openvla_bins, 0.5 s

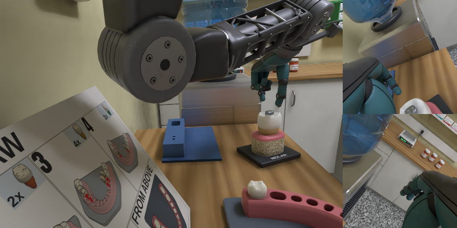R 447 -279 721, 8 95 29, 7 -30 95, 96, tips 15 -12 123, 21 106 124, 4 106 125, -13 107 122. L 261 -41 601, 9 95 29, 28 26 -92, 28, tips 15 -17 125, 15 -77 125, 6 -44 74, -10 -40 66. Base. Camera 323, -8 -95 -29

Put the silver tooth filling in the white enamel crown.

128 128 128 128 128 128 255 128 128 128 128 128 128 128 128 128 128 128 128 119 126 117 129 137 132 153 128 147 128 128 109 128 128 128 128 128 128 128 128 128 128
